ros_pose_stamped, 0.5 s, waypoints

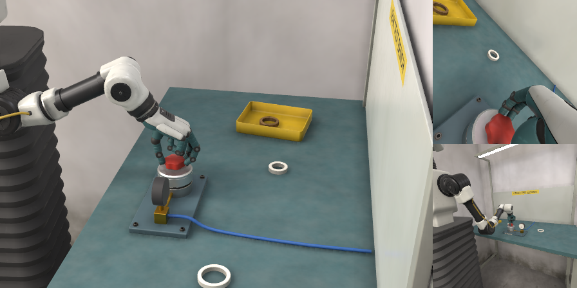R 535 -267 947, -1 0 -100, 99 13 -1, 41, tips 14 19 124, 24 75 125, 6 76 125, -10 41 57, -22 41 52. Base. Camera 698 -1535 1679, -5 88 -48, 100 5 0
pose: {position: {x: 0.5347, y: -0.2672, z: 0.9475}, orientation: {x: -0.659, y: -0.752, z: 0.001, w: 0.003}}
gripper: {position: 0.0410}
thumb: {thumb_x: 0.0138, thumb_y: 0.0193, thumb_z: 0.1242}
index: {index_x: 0.0243, index_y: 0.0750, index_z: 0.1252}
middle: {middle_x: 0.0059, middle_y: 0.0757, middle_z: 0.1250}
ring: {ring_x: -0.0096, ring_y: 0.0412, ring_z: 0.0569}
little: {little_x: -0.0217, little_y: 0.0412, little_z: 0.0516}
base: {forward: 0.0000, left: 0.0000, turn_left: 0.000}

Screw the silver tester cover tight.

pose: {position: {x: 0.5352, y: -0.2666, z: 0.9470}, orientation: {x: -0.949, y: -0.316, z: 0.002, w: 0.002}}
gripper: {position: 0.0265}
thumb: {thumb_x: 0.0193, thumb_y: 0.0542, thumb_z: 0.1132}
index: {index_x: 0.0215, index_y: 0.0555, index_z: 0.1207}
middle: {middle_x: 0.0059, middle_y: 0.0567, middle_z: 0.1190}
ring: {ring_x: -0.0097, ring_y: 0.0413, ring_z: 0.0567}
little: {little_x: -0.0215, little_y: 0.0416, little_z: 0.0513}
base: {forward: 0.0002, left: 0.0003, turn_left: 0.000}
